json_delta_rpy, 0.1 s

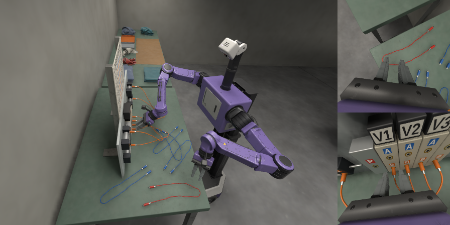R 617 -85 100, 73 -15 -67, -20 -98 0, 28. L 413 402 153, 29 27 -92, 66 -75 -1, 28. Base. Camera 771 781 954, -31 -71 -64, -94 33 8

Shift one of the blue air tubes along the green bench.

{"right": {"position": {"x": -7.0, "y": -0.8, "z": 8.2}, "rotation": {"roll": 0.0, "pitch": 0.2, "yaw": 1.6}}, "left": {"position": {"x": 1.9, "y": -19.3, "z": -1.5}, "rotation": {"roll": -0.8, "pitch": 1.8, "yaw": -7.3}}}
